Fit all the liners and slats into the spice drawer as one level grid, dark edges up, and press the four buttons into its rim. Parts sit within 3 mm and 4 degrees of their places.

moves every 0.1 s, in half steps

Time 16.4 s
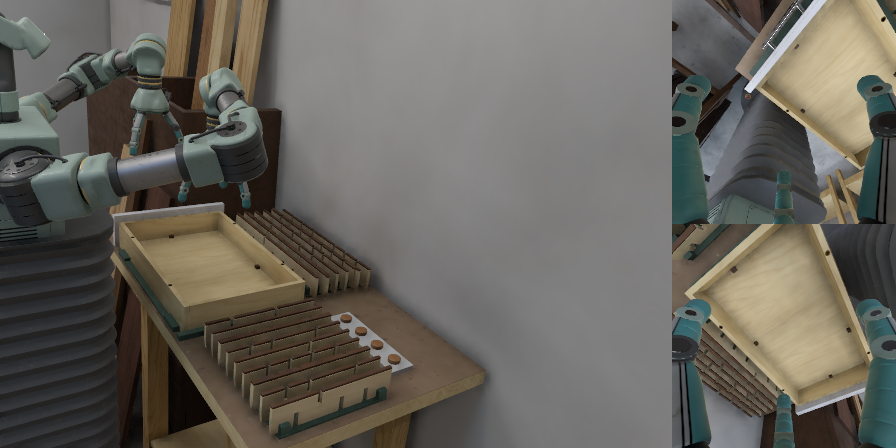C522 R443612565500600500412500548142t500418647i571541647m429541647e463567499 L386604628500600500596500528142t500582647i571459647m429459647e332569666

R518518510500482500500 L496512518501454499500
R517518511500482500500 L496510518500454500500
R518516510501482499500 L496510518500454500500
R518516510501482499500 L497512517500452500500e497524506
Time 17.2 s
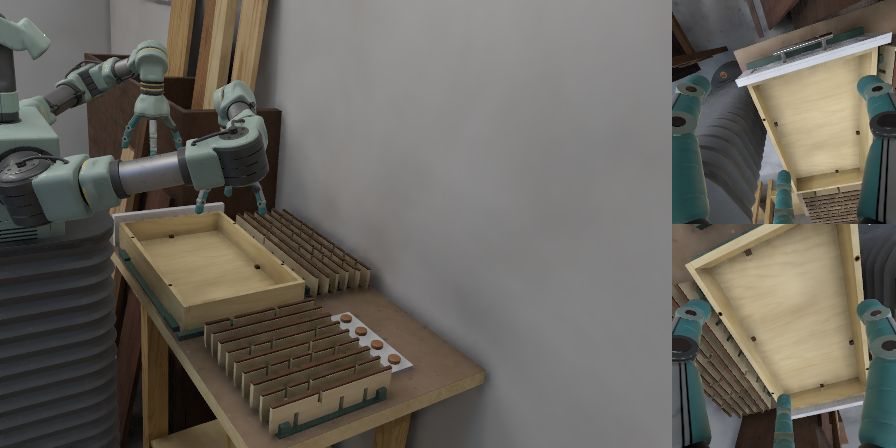C522 R450618569500600500404500529142t500418647i571541647m429541647e463570501 L385609635500600500567500574142t500582647i571459647m429459647e329575669

R516518507500484500500 L496510518500456500500
R514516506500486500500 L496510516500462500500
R510512504501488499500 L496506513503470500500
R507508501501492499500 L497504508503478500500
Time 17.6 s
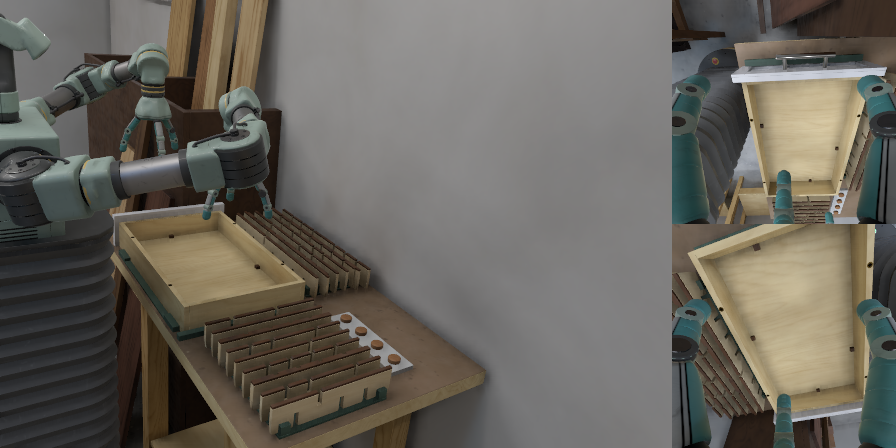C522 R453621570500600500402500520142t500418647i571541647m429541647e463571501 L385611639500600500547500588142t500582647i571459647m429459647e327578669

R503504500
R501502499500498500500 L499500499
hold
hold
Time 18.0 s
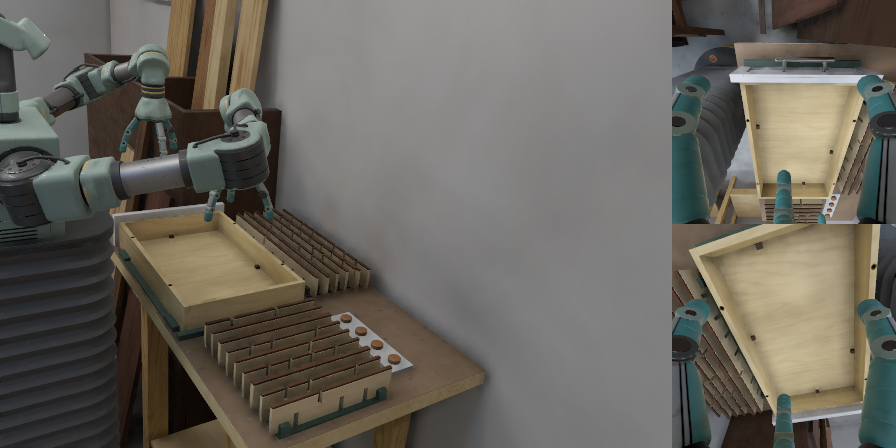C522 R454622571500600500402500518142t500418647i571541647m429541647e464572501 L385612640500600501543499590142t500582647i571459647m429459647e327578669

R497496497
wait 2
L499496496
R496494496 L497494494
hold
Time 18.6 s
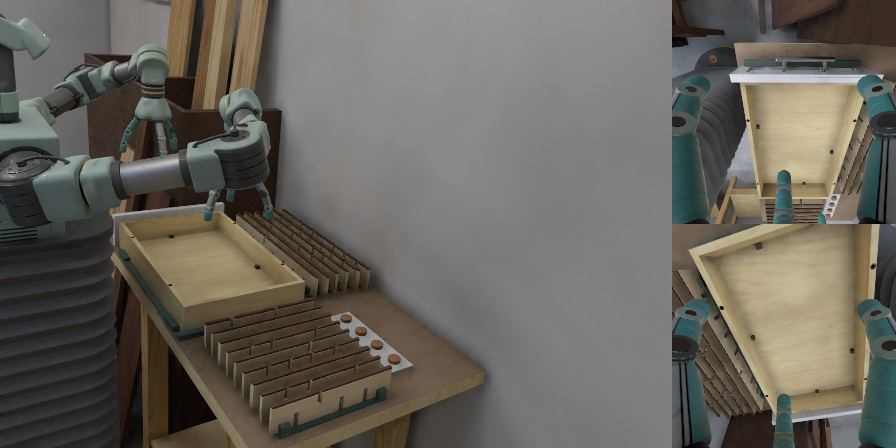C522 R454622571500600500402500518142t500418647i571541647m429541647e463572501 L385612639500600501543499590142t500582647i571459647m429459647e327578669

hold
hold
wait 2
Lt500505497i505497497m495497497
Lt500515491i513492492m487492492
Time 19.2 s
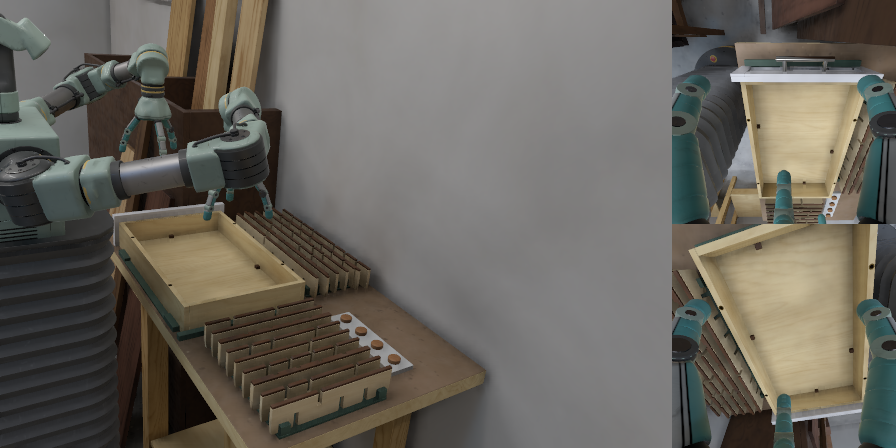C522 R453622571500600500402500518142t500418647i571541647m429541647e463571501 L385611639500600501543499590142t500582647i571459647m429459647e327578669

Lt500522485i520488486m480488486
Lt500523484i520489485m480489485
Lt500515488
Lt500506494i507496493m493496493
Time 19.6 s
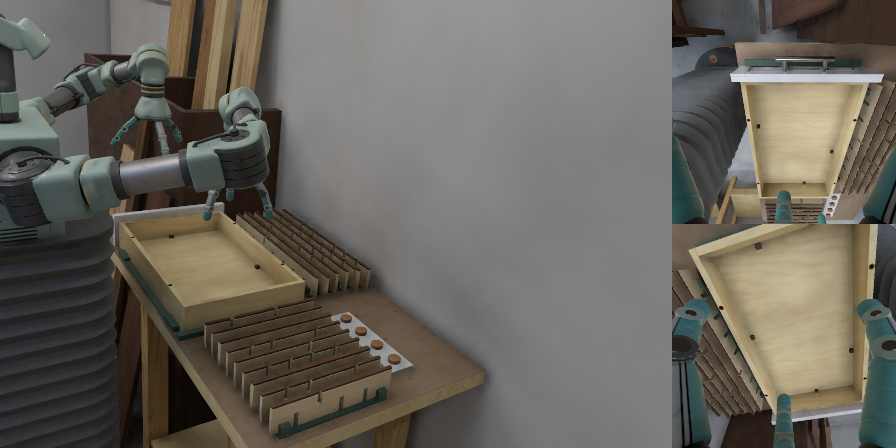C522 R453622571500600500402500518142t500418647i571541647m429541647e463571501 L385611639500600501543499590142t500608629i593446631m407447631e327578669

hold
hold
R507500504500494500500t500505500i496498500m504498500
R517506514500490500500t500512500i490494500m510494500
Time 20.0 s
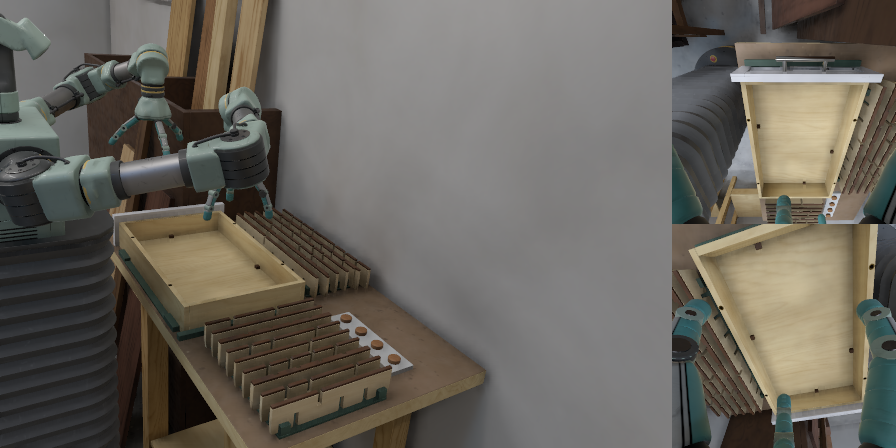C522 R454622571500600500402500518142t500419647i570540647m430540647e463571501 L385611639500600501543499590142t500609627i595445629m405445629e327578669

R534514528500480500500i490494500m510494500
R547520541500474500500t500509499i491495499m509495499
R560528554500466500500t500506500i491495500m509495500
R565534562501462499500t500505500i490495500m510495500
